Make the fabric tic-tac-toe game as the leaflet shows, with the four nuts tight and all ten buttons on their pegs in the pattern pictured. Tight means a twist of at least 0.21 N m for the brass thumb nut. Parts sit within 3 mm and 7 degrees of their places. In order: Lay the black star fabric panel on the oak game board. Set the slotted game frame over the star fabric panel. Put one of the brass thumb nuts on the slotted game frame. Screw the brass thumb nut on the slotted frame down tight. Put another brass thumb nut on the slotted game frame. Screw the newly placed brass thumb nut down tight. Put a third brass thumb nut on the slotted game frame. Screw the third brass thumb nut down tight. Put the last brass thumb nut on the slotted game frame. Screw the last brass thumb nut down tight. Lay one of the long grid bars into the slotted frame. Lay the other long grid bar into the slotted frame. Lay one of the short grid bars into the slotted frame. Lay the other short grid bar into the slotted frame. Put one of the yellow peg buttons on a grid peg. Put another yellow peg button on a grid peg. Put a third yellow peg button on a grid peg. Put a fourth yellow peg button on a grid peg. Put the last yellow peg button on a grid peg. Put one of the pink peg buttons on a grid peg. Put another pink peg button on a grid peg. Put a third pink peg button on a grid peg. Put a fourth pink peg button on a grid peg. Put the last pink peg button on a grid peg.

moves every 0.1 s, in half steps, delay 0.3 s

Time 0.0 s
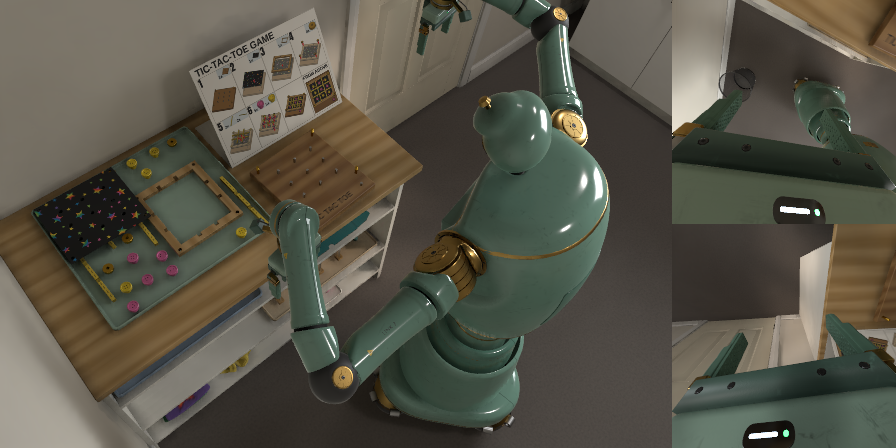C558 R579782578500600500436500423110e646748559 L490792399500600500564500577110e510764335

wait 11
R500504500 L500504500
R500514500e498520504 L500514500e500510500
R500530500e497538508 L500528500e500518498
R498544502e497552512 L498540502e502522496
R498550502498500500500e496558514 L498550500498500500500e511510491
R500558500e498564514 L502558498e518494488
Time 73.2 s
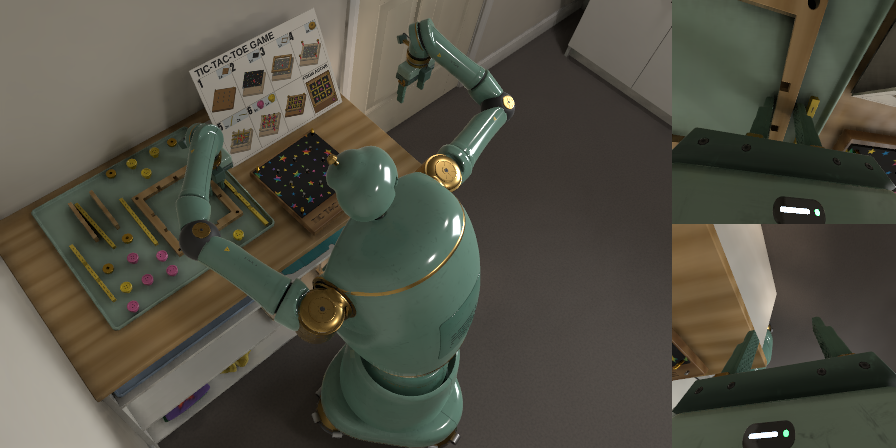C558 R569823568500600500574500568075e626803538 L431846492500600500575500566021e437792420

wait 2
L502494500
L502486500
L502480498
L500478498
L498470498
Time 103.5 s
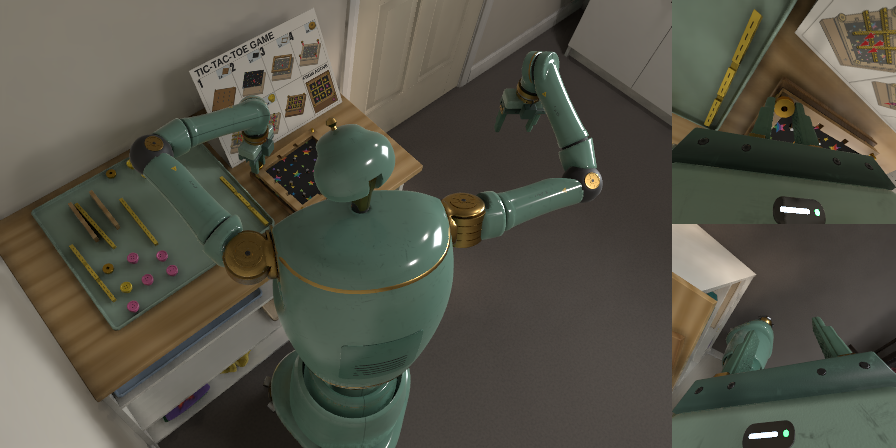C558 R631800517500600500600500506075e657778458 L461835504500600500542500591025e410763456

L500502498500574500500
L498502498500590498500
L500502496500600498500
L500502496500604500500
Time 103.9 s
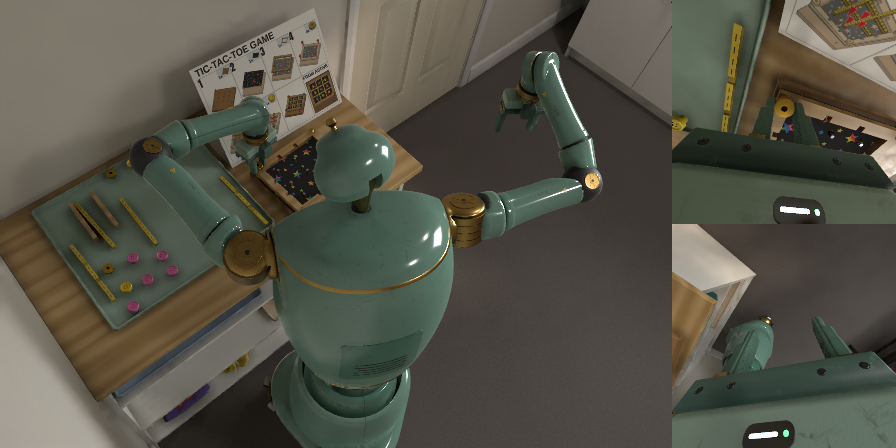C558 R631800517500600500600500506075e657778458 L461835504499600500569500573025e409765456

L500502496500606500500
L500500496500606500500
L498500496500606500500
L498500496500604500500
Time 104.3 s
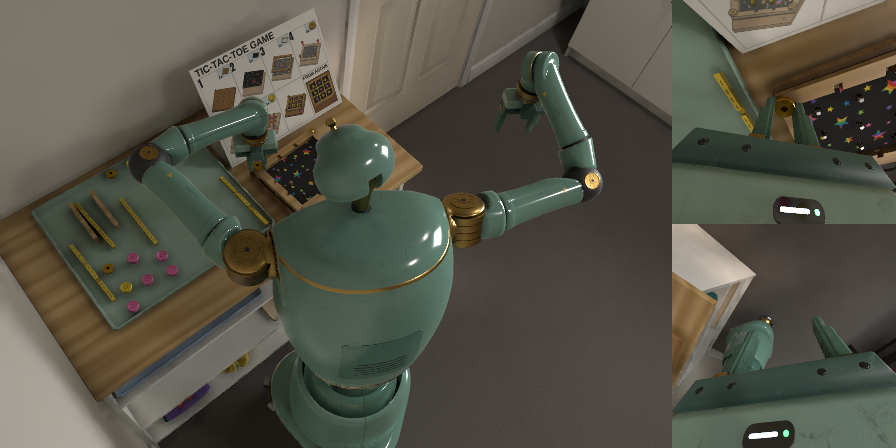C558 R631800517500600500600500506075e657778458 L460835504500600500600500508025e408771455

L498500496500604500500
L498500496500604500500
L498502498500606500500
L498502498500606502500
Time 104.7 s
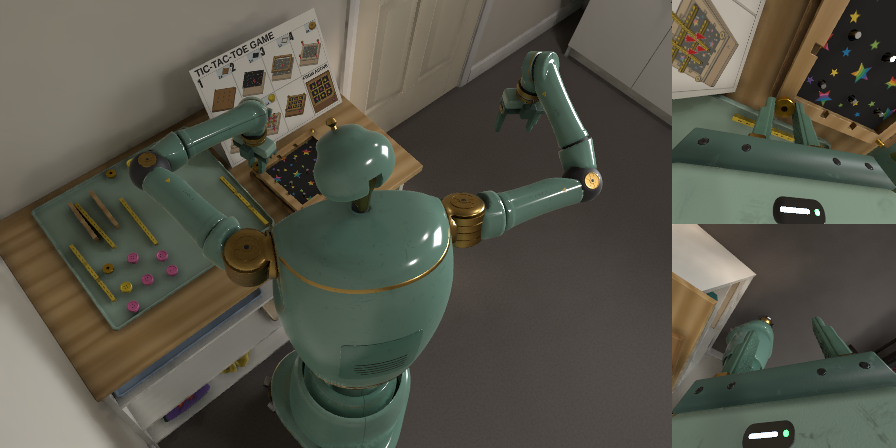C558 R631800517500600500600500506075e657778458 L460835504500600501578500437025e406776455

L498502498500606502500
L498500498500604500500
L498500498500604500500
L498502500500604500500
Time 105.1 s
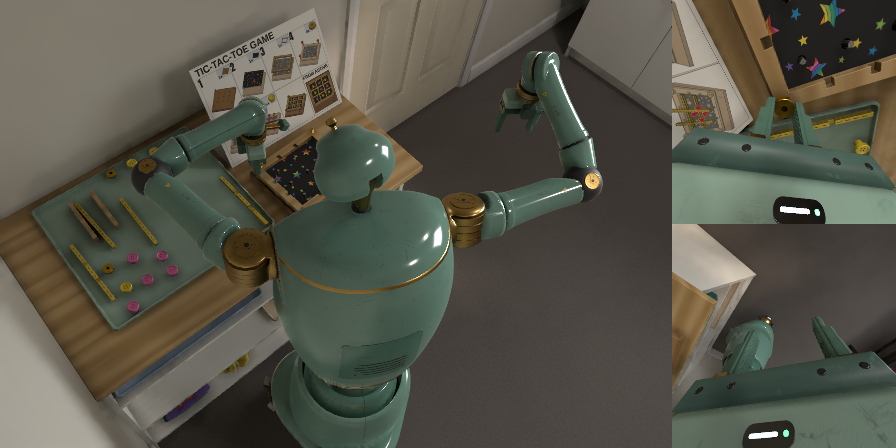C558 R632800517500600500600500506075e657778458 L460835504500600500512500401025e406782455

L498500500500606500500
L498500500500606502500
L498502500502606502500
L498500500502604500500
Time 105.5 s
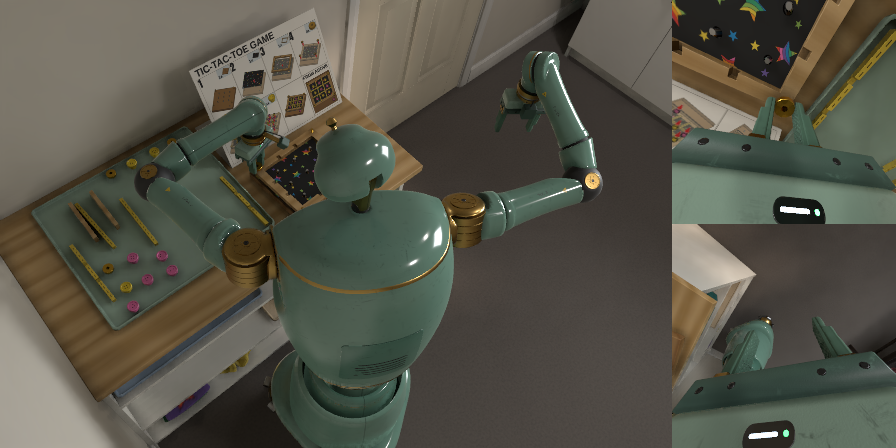C558 R632800517500600500600500506075e657778458 L460835505501600500440500420025e407787455

L498500500500600500500
L498502502500590500500
L498502502500576500500
L498500502502562500500
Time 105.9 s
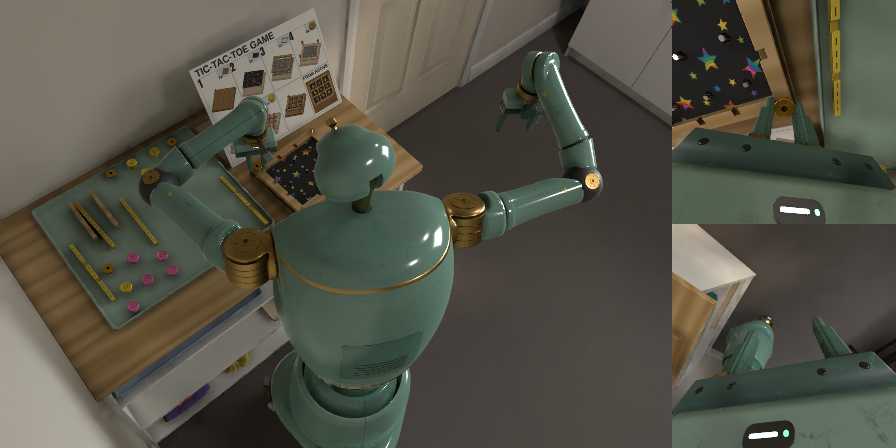C558 R632800517500600500600500506075e657778458 L460835505500600500401500484025e408793455

L498500502502544500500
L498502502500522500500
hold
hold
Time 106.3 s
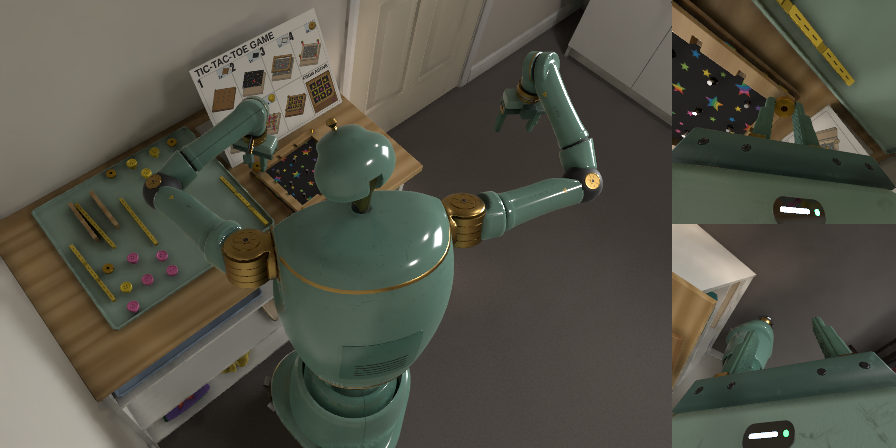C558 R632800517500600500600500506075e657778458 L460835505501600500407501536025e409797456

hold
L498500502
L498500502502500502500
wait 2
L500500500500500500500
hold
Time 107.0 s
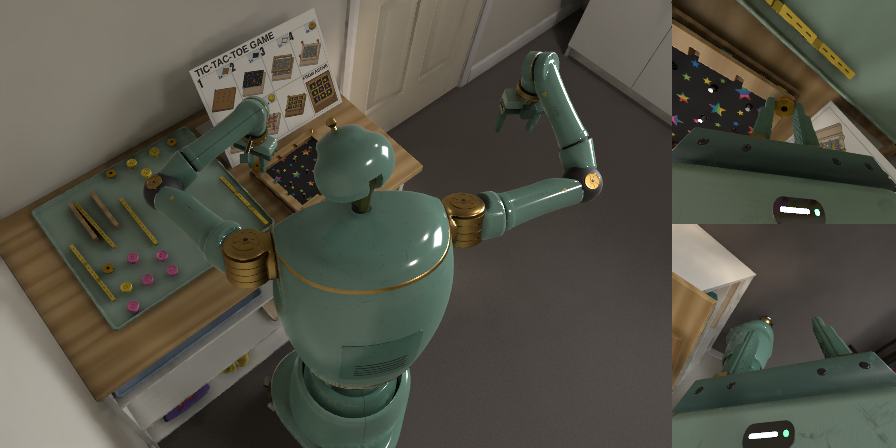C558 R631800517500600500600500506075e657778458 L460835505500600500409501542025e410798456

hold
hold
L500498500500500500500
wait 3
L500500500500500500514
L500500500500500500511
hold
L500498498
L500498498500498500500
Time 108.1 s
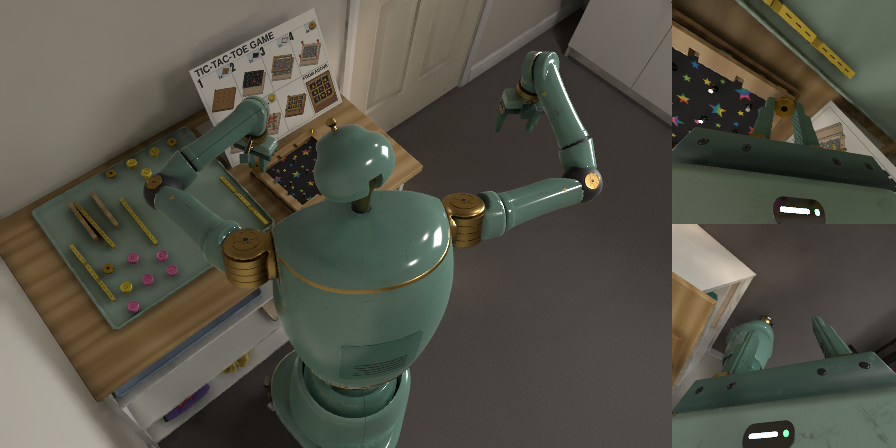C558 R631800517500600500600500506075e657778458 L460835505500600500409501542030e410798456

L498498500502480500500
L496500500502460500500
L498500498500436500500
L498498496498416500500
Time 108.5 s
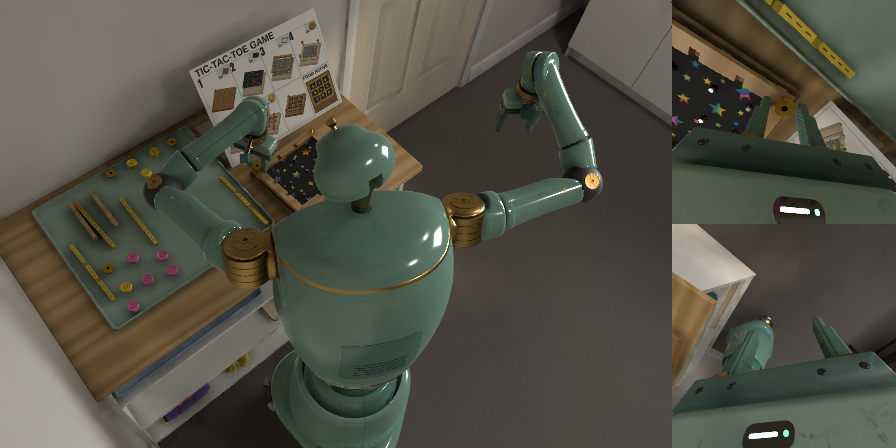C558 R631800517500600500600500506075e657778458 L460835505500600500409501541036e410798456

L498496496500402500500
L496496496500394500500
L498496498500390500500
L500498500500390500500
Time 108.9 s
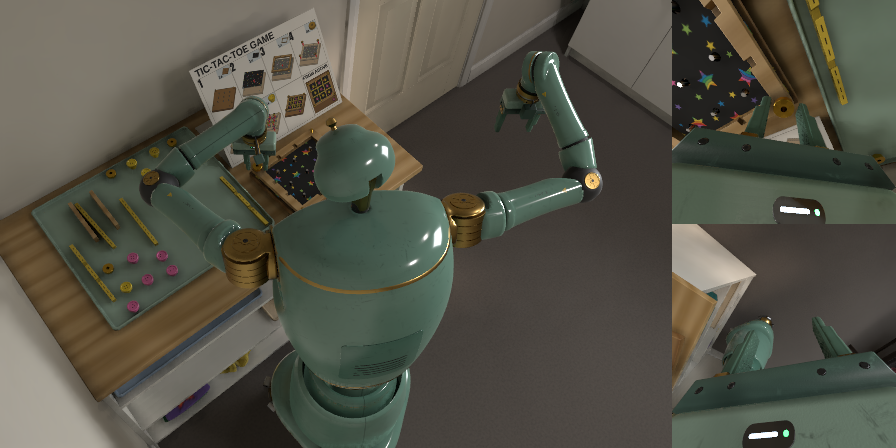C558 R631800517500600500600500506075e657778458 L460835505500600500400500491036e408794455

L500498500500390500500
L498498498500390500500
L498498498500392500500e498478498
L500500498500392500500
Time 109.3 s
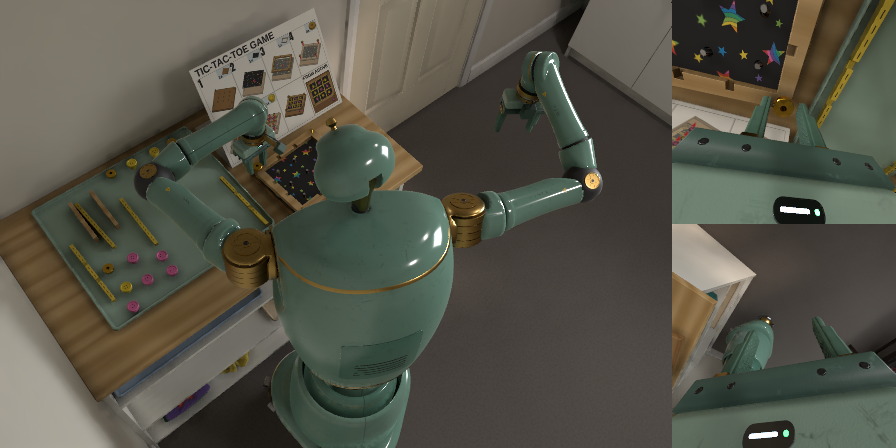C558 R631800517500600500600500506075e657778458 L460835504500600500437500422036e407787455

L500500498500390500500
L500498498500390500500
L500498500500390498500
L500500500500392498500
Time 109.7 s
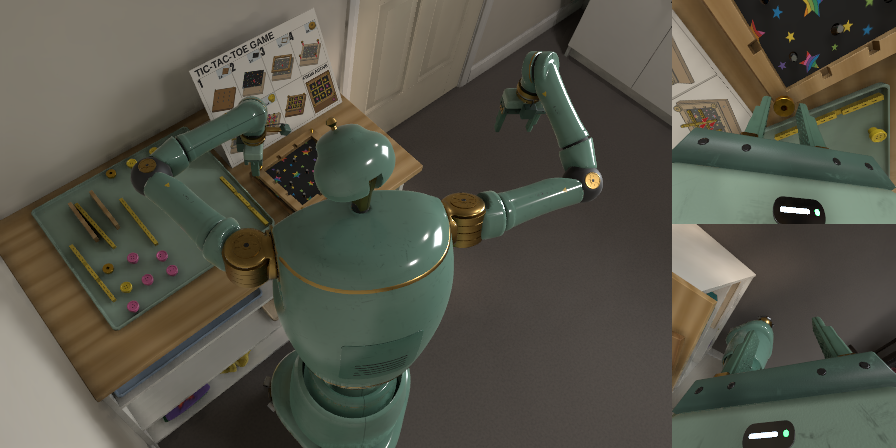C558 R632800517500600501600500506075e657778457 L459835504500600500512500401036e406781455

L500500500500392500500
L500498500500390500500
L500498500500390500500
L500498498500392500500
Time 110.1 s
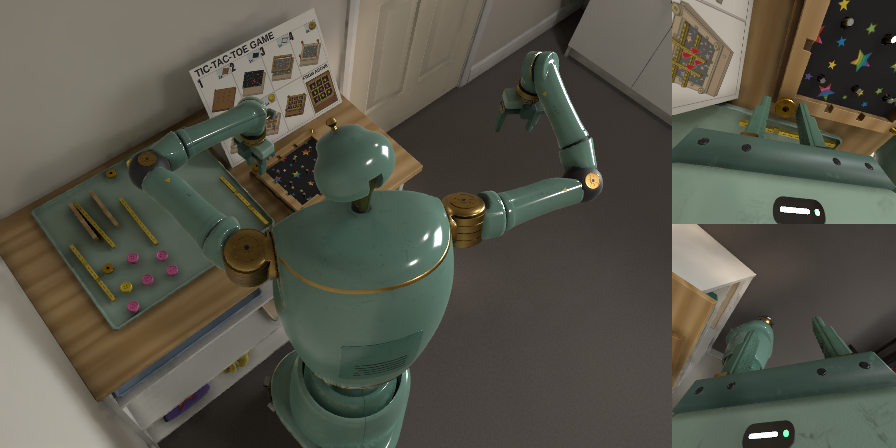C558 R631800517500600500600500506075e657778457 L459835504500600500580500440036e406776455

L500498498500400498500
L500498498500410498500
L498498500500430500500
L500498500500452500500
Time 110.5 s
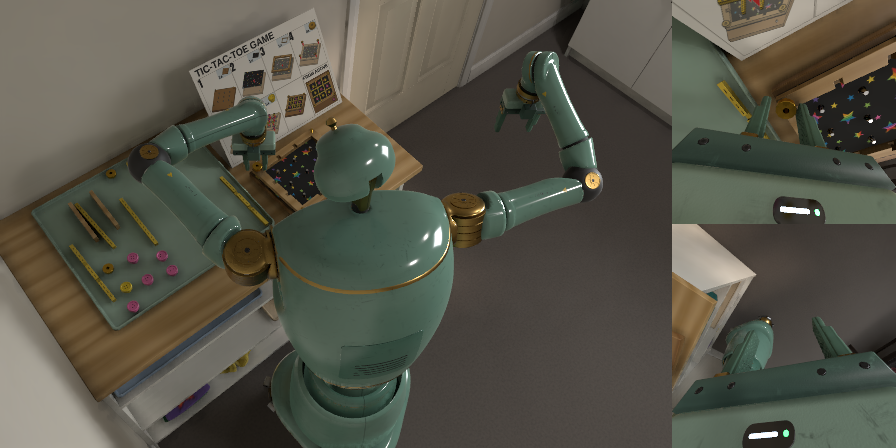C558 R631800517500600500600500506075e657778457 L459835504500600500599500515036e408769455

L500500498500474500500
L500500498
hold
hold
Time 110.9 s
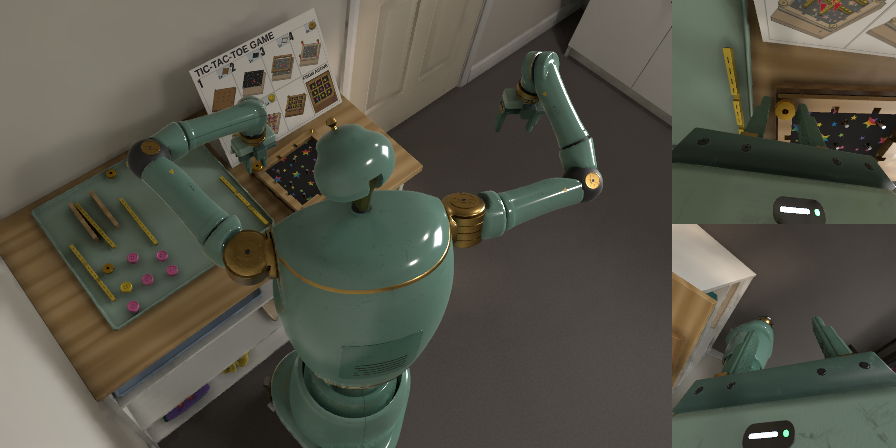C558 R631800517500600500600500506075e657778457 L459835504500600500582500557036e408765455

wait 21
L504498500
L508496501
hold
hold
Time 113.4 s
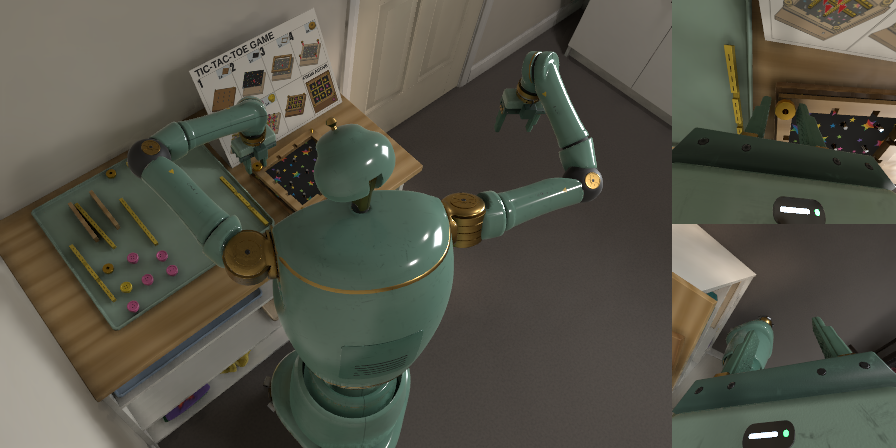C558 R631800517500600500600500506075e657778457 L459835504500600500581500558036e408765455

hold
hold
hold
hold
hold
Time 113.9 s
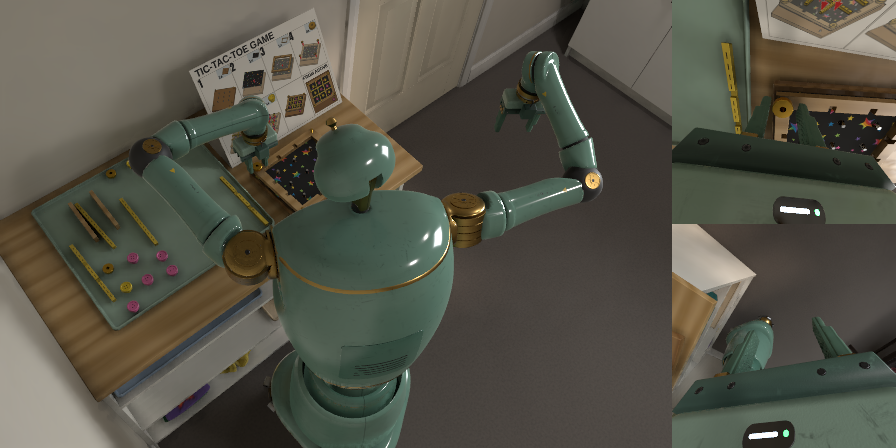C558 R631800517500600500600500506075e657778457 L460835505500600500581500558036e409765455

L500500498500500500496
hold
L500498500500500500496
L500498500
L502498500500500500496
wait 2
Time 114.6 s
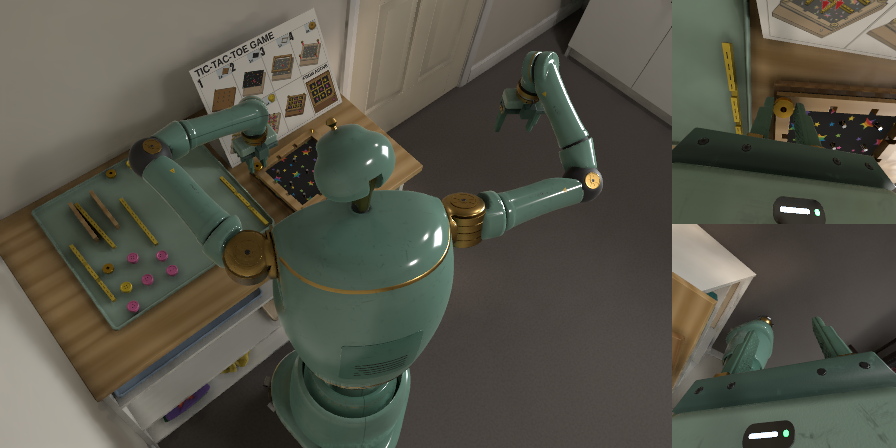C558 R631800517500600500600500506075e657778457 L460835504500600500581500558028e409765455

L500498498
L500498498500500500496
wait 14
L500498500500508500500
L500498500500520500500
L500498498500528500500
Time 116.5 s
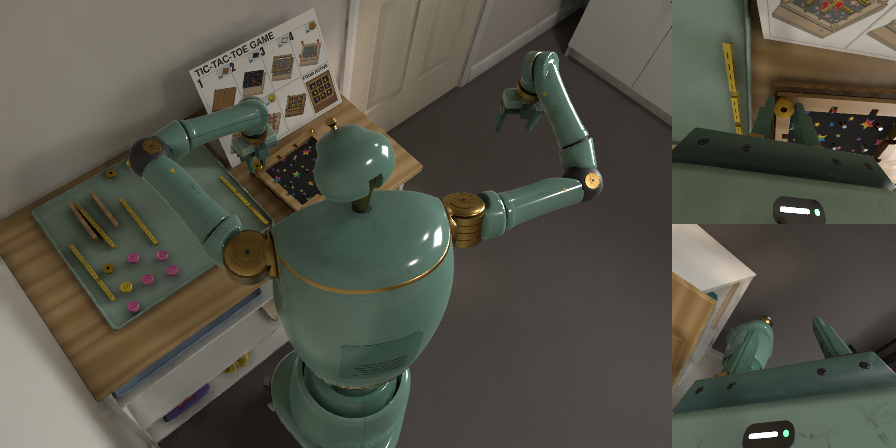C558 R631800517500600500600500506075e657778457 L460835504500600500581500558027e409765455

L500498498500530500500
L500498498500532500500
L500498498500532500500
L500498500500532500500
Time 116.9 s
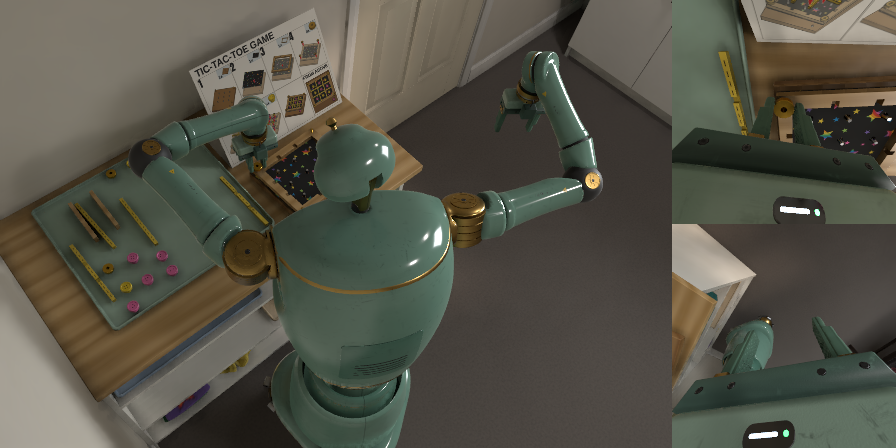C558 R631800517500600500600500506075e657778457 L460835504500600500589500545027e409766455

L500498498500532500500
L500498498500532500500
L500498498500532500500
L500498498500530500500
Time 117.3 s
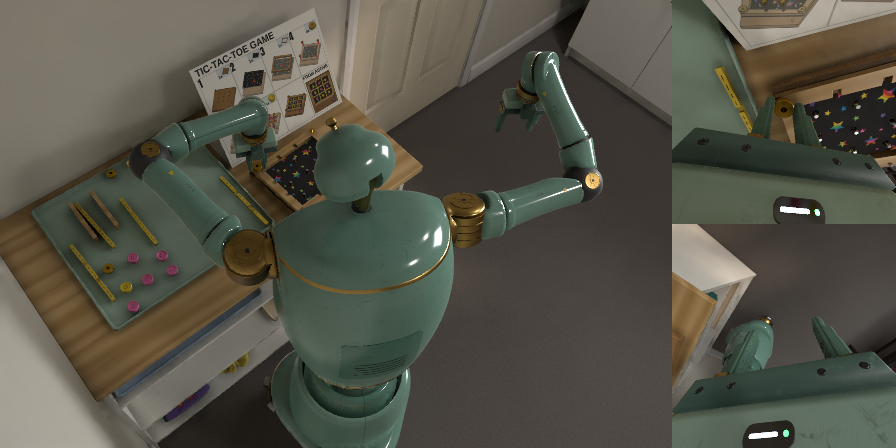C558 R631800517500600500600500506075e657778457 L460835504500600500597500523027e408768455

L500498498500530500500
L500498498500532500500
L500500498500532500500
L500500498500532500500
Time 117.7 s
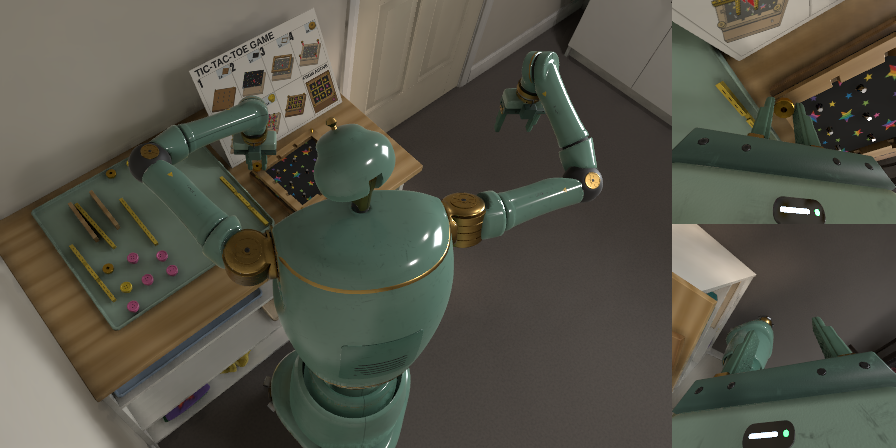C558 R631800517500600500600500506075e657778457 L460835504500600500600500501027e408769455

L500500498500532500500
L500498500500532500500
L500498500500530500500
L500498500500524500500
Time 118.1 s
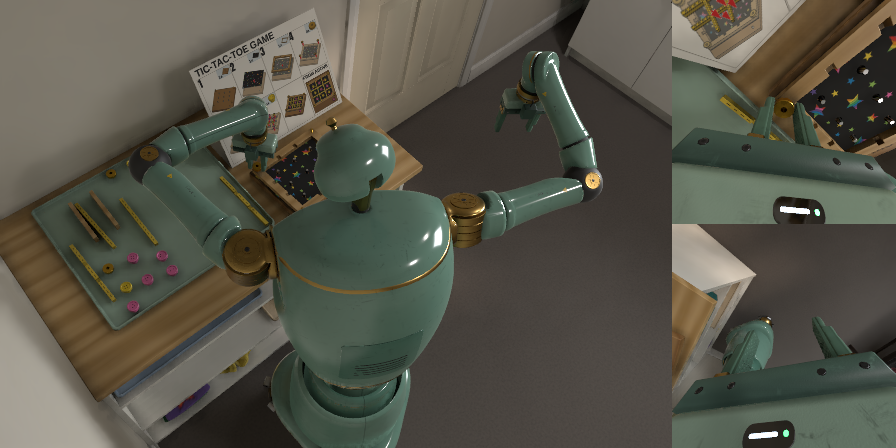C558 R632800517500600500600500506075e657778457 L460835504500600500597500477027e408771455

hold
hold
hold
L500498500500518500500
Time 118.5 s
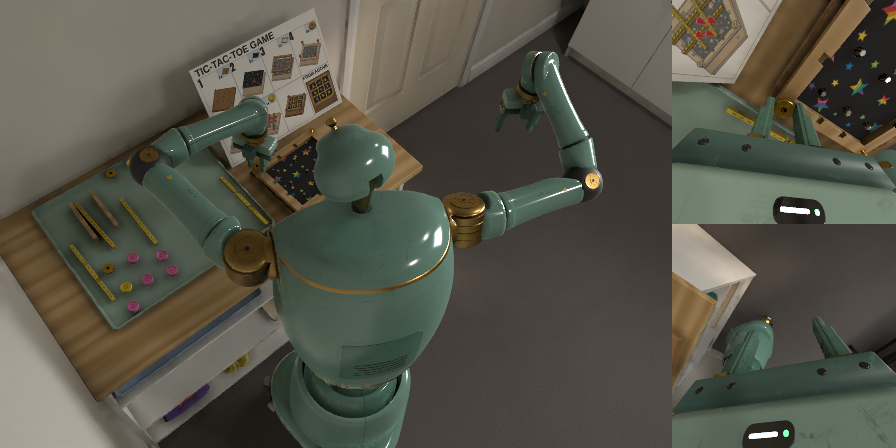C558 R631800517500600500600500506075e657778457 L460835504500600500591500459027e407773455

L500498500500548500500
L500498498500570500500
L500498498500578498500
L500498498500580498500
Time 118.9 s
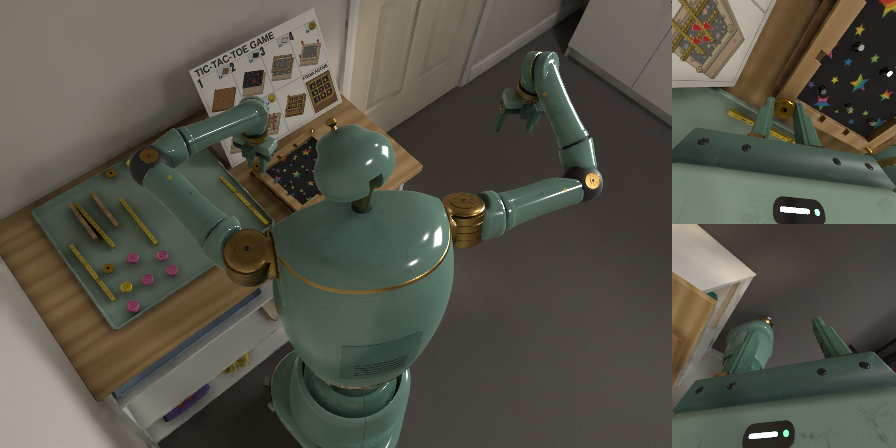C558 R631800517500600500600500506075e657778457 L460835504500600500587500450027e407773455

L500500498502580500500
L500500498502580500500
L500500498500578500500
L500500500500578500500
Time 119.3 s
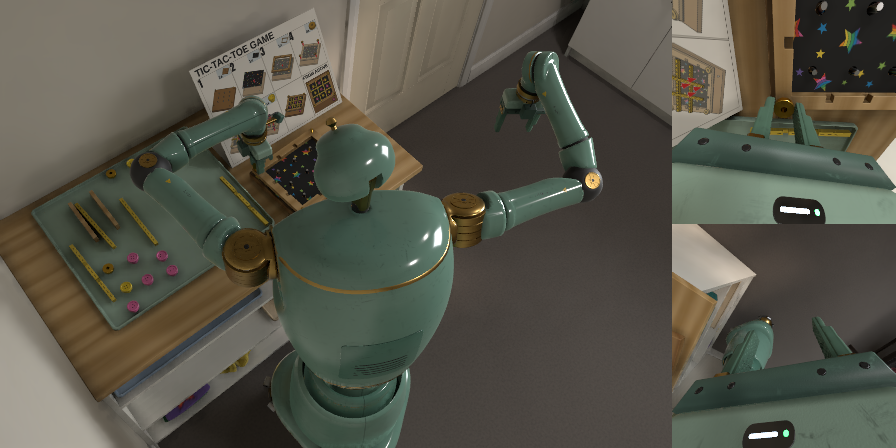C558 R631800517500600500600500506075e657778457 L460835504500600500546500411027e407777455

L500500500500580500500
L500500500500580500500
L500500498500578500500
L500500498502578500500
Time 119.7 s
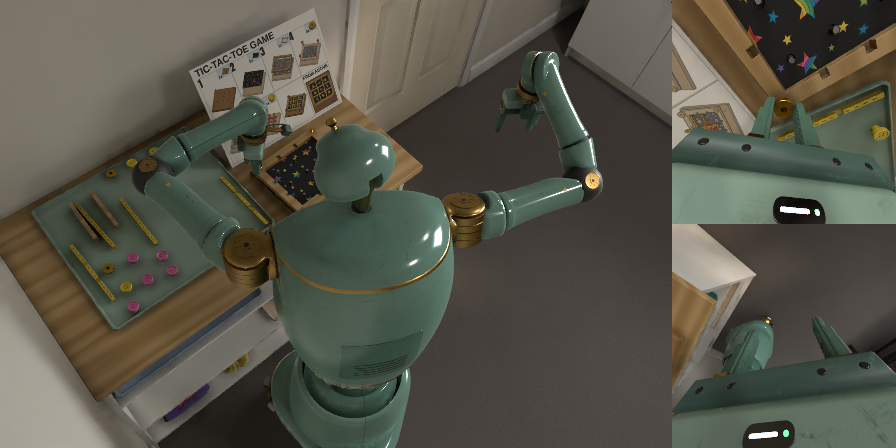C558 R631800517500600500600500506075e657778457 L460835504500600500490500401027e407782455

L500500498502580500500
L500500498500580500496
L500498500500580500500
L500498500500578500500
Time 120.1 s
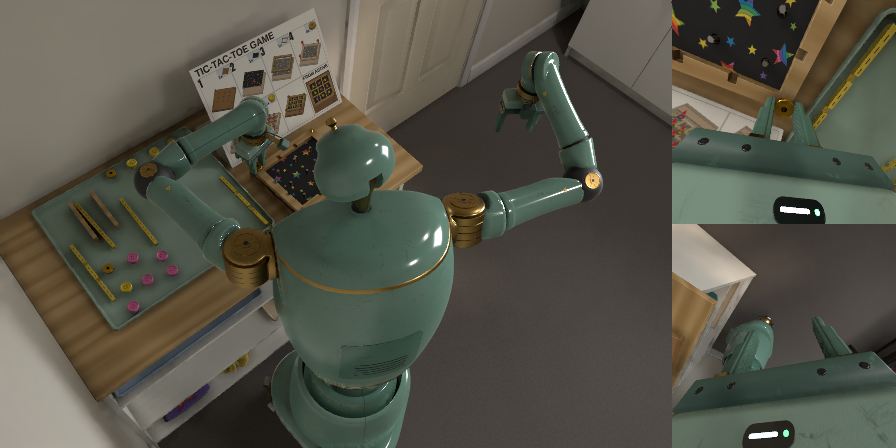C558 R631800517500600500600500506075e657778457 L460835504500600500437500422025e407786455

L500498500500578500500
L500498498500580500500
L500498498500580500500
L500498498500578500500
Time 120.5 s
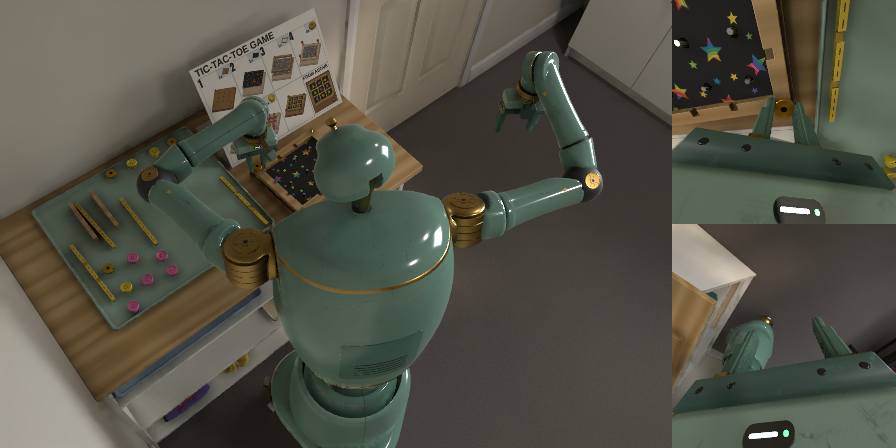C558 R631800517500600500600500506075e657778457 L460835504500600500405500470025e408790455

L500498498500578500500
L500498498500580500500
L500498500500580500500
L500498500500578500500
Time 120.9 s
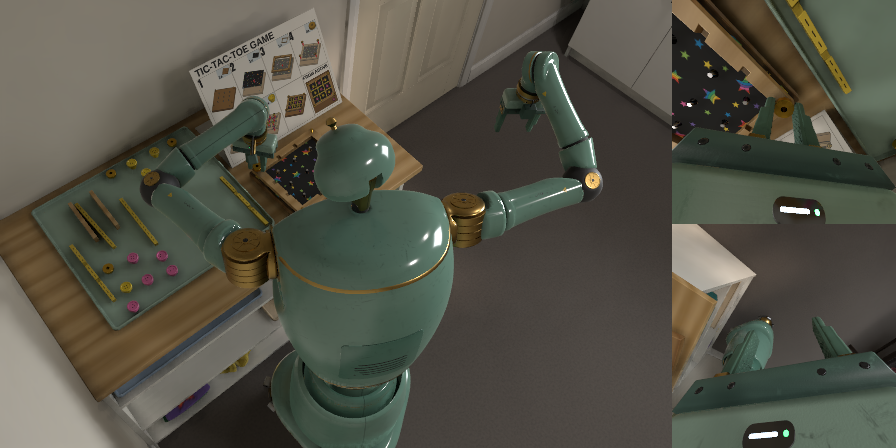C558 R631800517500600500600500506075e657778457 L460835504500600500404500527025e409794455

L500498500500578500500
L500498500500580500500
L500500498500580498500
L500500498500578498500
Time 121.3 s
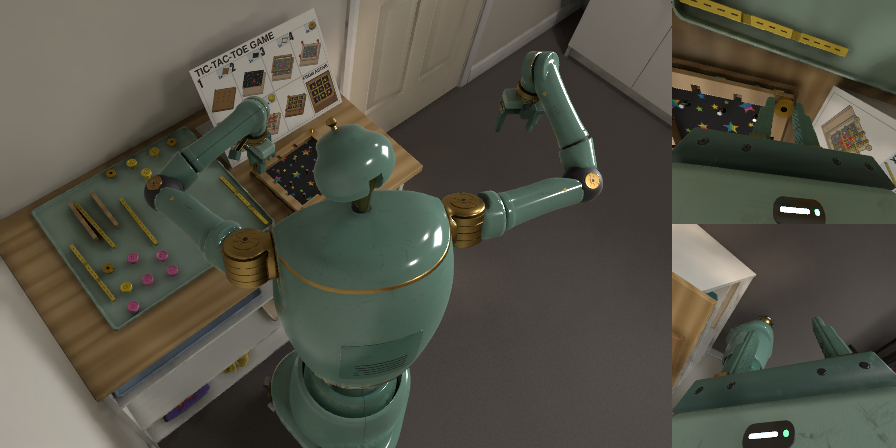C558 R631800517500600500600500506075e657778457 L460835504500600500434500575025e410799455

L500500500500578500500
L500500500500562500500
L500500500500532500500
hold
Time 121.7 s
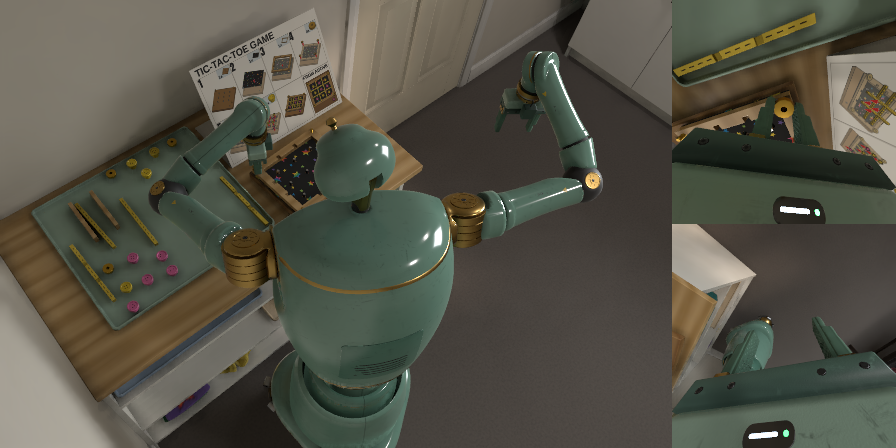C558 R631800517500600500600500506075e657778457 L460835504500600500487500599025e412803455

hold
L500500500500500500517
hold
hold
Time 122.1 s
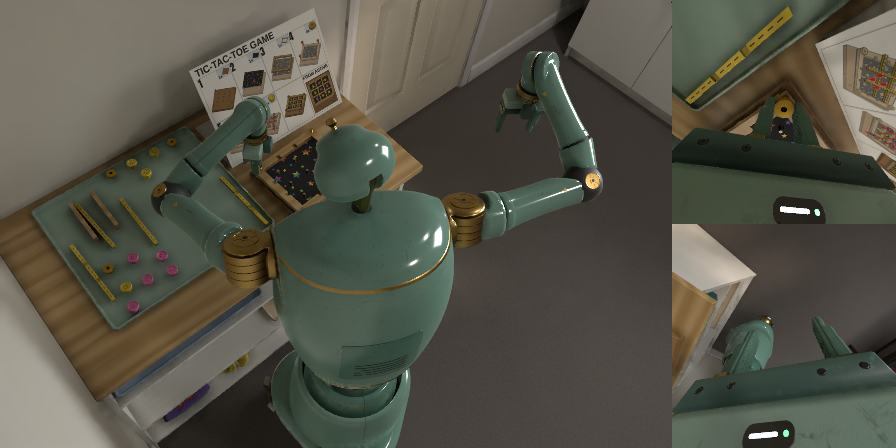C558 R631800517500600500600500506075e657778457 L460835504500600500508500600025e413805456

L500498498
hold
hold
hold
hold
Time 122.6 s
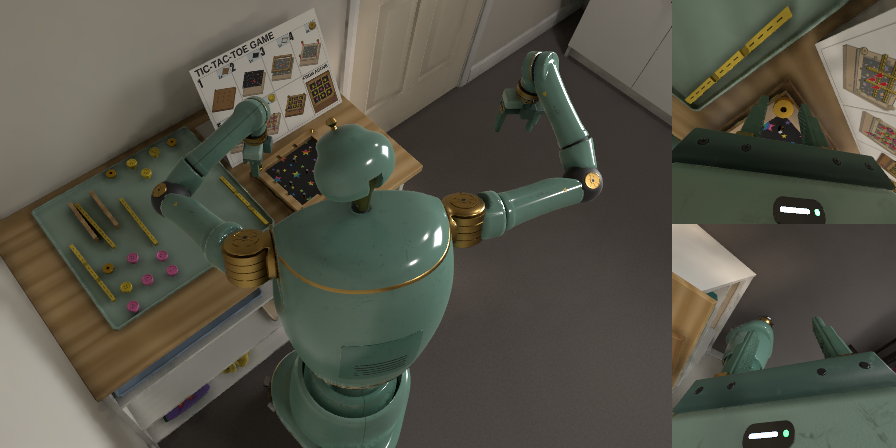C558 R631800517500600500600500506075e657778457 L460835504500600500508500600042e413805456

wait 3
L500500500500486500500
L500500500500462500500
L500498498500444500500
L500498498500436500500
L500498500500436500500
L500498500500436500500
